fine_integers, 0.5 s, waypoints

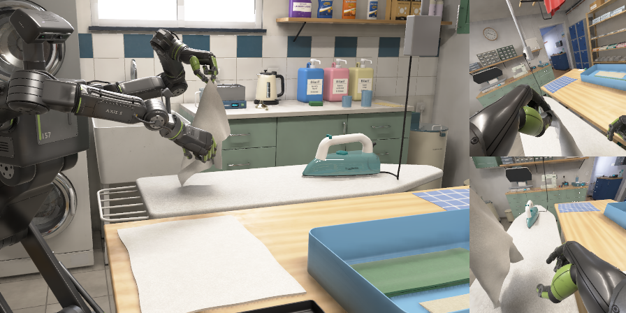R 563 97 136, -28 58 -77, 90 44 0, 30, tips 15 15 124, 15 78 126, 6 44 74, -10 40 66, -21 39 60. L 510 253 335, 49 -20 -85, -83 -41 -38, 0, tips 11 -42 121, 19 -50 122, 7 -45 63, -10 -43 56, -22 -42 51. Camera 1248 -1046 462, -44 87 -24, 89 45 1
56331,9733,13623,-13316,-21270,-4898,3026,1467,1545,12400,1503,7757,12554,640,4384,7386,-984,4013,6638,-2100,3876,5975,50955,25324,33513,-24087,16412,-8084,0,1053,-4238,12138,1881,-4961,12235,657,-4511,6268,-990,-4282,5610,-2210,-4209,5079

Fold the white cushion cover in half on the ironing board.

56325,9735,13626,-13316,-21270,-4899,3021,1473,1553,12402,1508,7797,12501,636,4391,7319,-1004,3981,6622,-2073,3868,5980,50675,25010,33779,-23006,17410,-6004,0,1777,-5479,11715,1951,-3928,11732,658,-4513,6260,-999,-4297,5601,-2163,-4153,5140
